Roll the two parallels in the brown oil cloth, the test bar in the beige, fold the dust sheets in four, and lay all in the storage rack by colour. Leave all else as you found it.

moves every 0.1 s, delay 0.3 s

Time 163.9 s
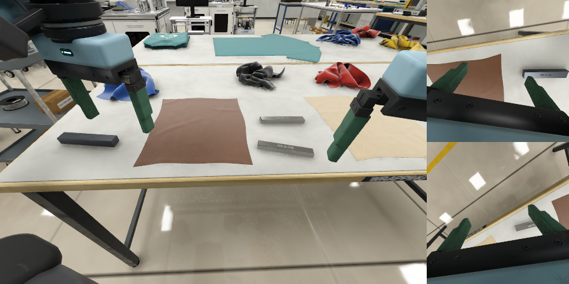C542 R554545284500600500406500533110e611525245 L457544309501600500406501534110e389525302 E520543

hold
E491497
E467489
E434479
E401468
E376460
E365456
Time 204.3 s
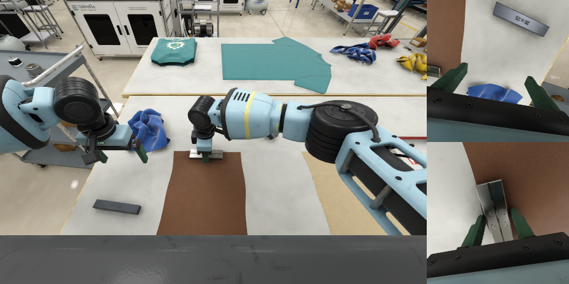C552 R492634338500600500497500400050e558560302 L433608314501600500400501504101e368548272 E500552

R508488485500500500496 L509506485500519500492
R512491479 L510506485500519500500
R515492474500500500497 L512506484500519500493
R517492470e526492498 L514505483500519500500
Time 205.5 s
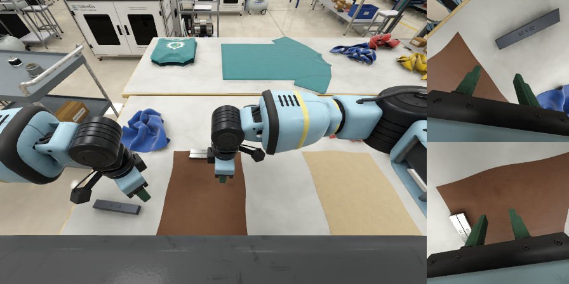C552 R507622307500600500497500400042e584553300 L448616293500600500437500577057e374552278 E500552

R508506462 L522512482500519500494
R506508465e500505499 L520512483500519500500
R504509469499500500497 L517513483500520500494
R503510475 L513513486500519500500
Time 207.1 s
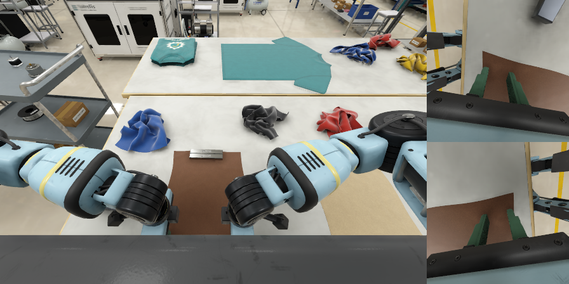C552 R514634275499600500497500400036e587563298 L465633276500600499501501600035e391564290 E500552

R500502500 L500502500
R500502500 L500503500
R500502500 L500503500
R500503500 L500502500
R500503500 L500503500
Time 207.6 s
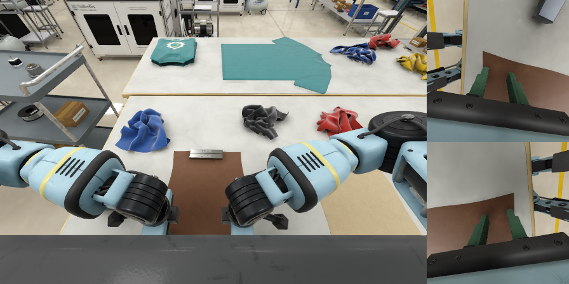C552 R514634276500600500497500400036e587563298 L465634276500600499501501600035e391564289 E500552

R500503500 L500503500
R500503500 L500503500
R500502500 L500502500
R500503500 L500502500
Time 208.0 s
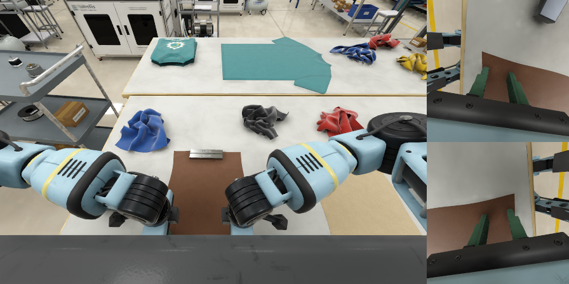C552 R514635276500600500497500400036e587564297 L466635277500600499501501600035e391565289 E500552

L500503500
L500503500
L500503500
hold
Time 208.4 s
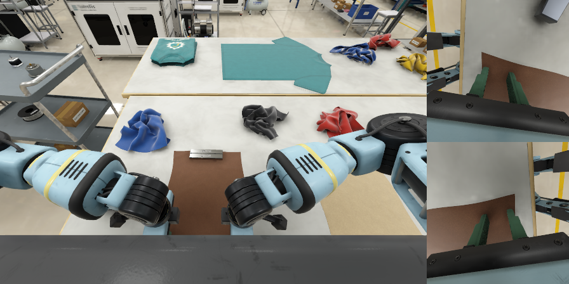C552 R514636276500600500498500400036e587564297 L466636277500600499501501600035e391565289 E500552

hold
R500502500
hold
R500502501500500500494 L500502501500500500494
L500502502
R500502502500500500490 L500502503500500500495
R500502503 L500502503
R500502504500500500495 L500502503501500500494
R500502504 L500502504
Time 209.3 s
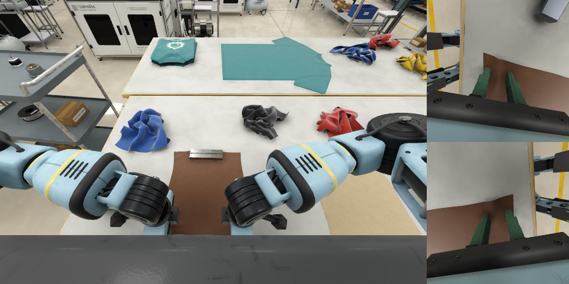C552 R514636276500600500498500400025e587564298 L466635277500600499501501600025e391565289 E500552

R500503503500500500495 L499502504500500500495
R501502503 L499503504
R501502503500500500495 L500502504500500500495
R500503504 L500502504
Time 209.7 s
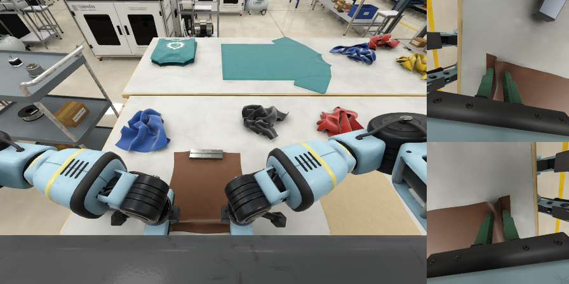C552 R514636277500600500498500400015e587564298 L466635278500600500501500600015e391565289 E500552

R500503504501500500497 L500502504500500500497
R500502504 L499503504
R500502504 L499503504501500500495
R500503504 L499502504
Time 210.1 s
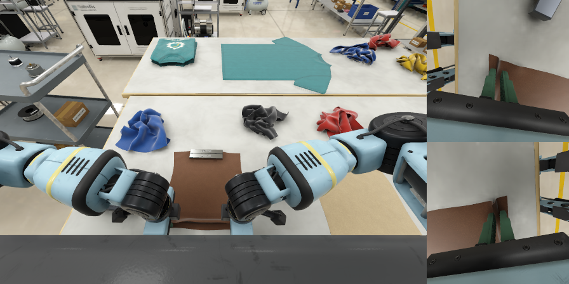C552 R514636278500600500498500400008e587564297 L466636279501600499501501600006e391565289 E500552

hold
R501502502 L500502503
L500503502
hold
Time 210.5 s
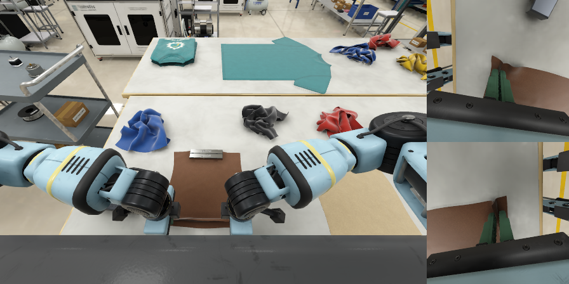C552 R514636279500600500498500400008e587564298 L466636280501600500502500600002e391564289 E500552

R500503501
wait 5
L499503502
hold
R500502501 L499502501
R500501501 L499501501
R500500501 L500500502
R499498501 L500498503
